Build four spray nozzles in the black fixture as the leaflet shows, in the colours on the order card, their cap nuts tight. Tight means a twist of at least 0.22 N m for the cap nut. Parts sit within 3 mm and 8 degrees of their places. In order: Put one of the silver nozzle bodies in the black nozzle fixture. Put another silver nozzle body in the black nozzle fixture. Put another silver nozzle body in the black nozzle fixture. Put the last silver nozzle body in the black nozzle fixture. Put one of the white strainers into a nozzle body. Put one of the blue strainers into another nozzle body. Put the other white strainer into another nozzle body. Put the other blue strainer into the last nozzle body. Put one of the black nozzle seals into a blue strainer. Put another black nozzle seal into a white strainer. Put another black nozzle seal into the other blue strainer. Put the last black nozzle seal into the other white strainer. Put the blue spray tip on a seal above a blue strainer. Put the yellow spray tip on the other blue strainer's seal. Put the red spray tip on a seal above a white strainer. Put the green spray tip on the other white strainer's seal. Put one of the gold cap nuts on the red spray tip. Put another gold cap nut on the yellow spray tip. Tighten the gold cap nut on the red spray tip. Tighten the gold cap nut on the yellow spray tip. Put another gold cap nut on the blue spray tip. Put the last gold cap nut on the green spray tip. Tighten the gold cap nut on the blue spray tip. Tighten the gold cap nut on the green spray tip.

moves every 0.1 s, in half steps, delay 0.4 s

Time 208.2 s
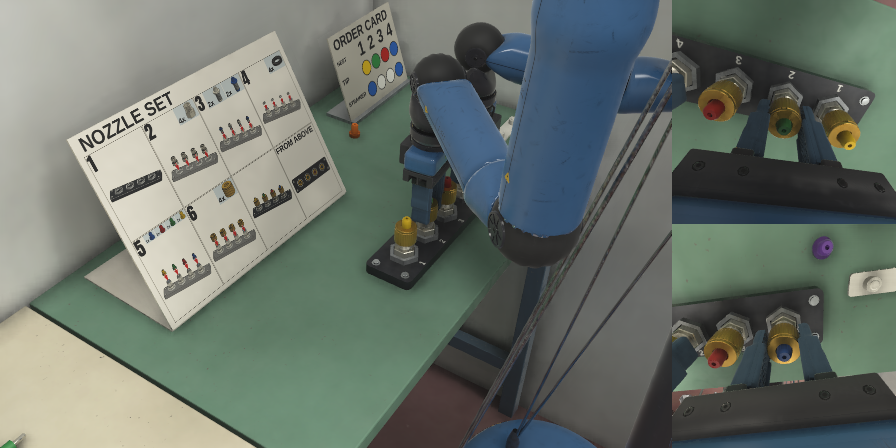C537 R557683529500600500552500586033e633626505 L539683502500600500450500413033e557627424

R500498500500608500500 L500500500500608500500
R498498499500608500500 L500500500500608500500
R498498499500610500500 L500500500500610500500
R498500499500610500500 L498500499500610500500
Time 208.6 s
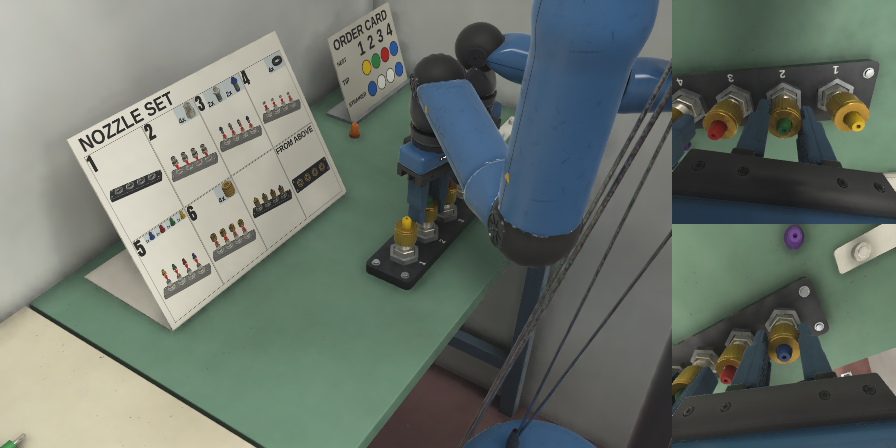C537 R557683529500600500589500545033e634626505 L539683502501600500412500453033e557627424

R498500499500610500500 L498500499501610498500
R498500499500610500500 L498500499501608498500
R498500499500608500500 L500500500502608501500
R498500499500608500500 L500500500502610501500
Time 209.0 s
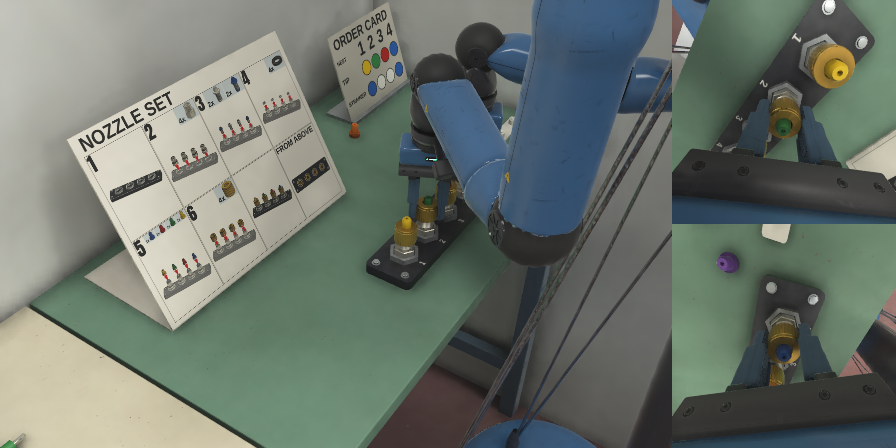C537 R558683529500600500593500464033e634626505 L539683502500600499406501534033e557627425

R497500500500610500500 L500500500500610500500
R497500500500610500500 L497500500501608498500
R497500500500610500500 L497500500501610498500
R499500502499608502500 L499500502500610500500
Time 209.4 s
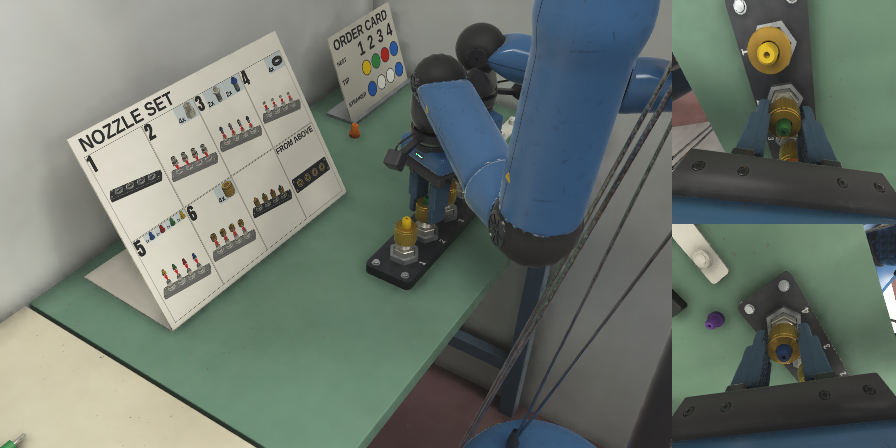C537 R558683529500600500536500407033e634626505 L539683502500600500462500592033e557627424

R499500502499600502500 L499500502502602501500
R497500500500564500500 L499500502503562500500
L499500502500522500500
L499500502500504500500
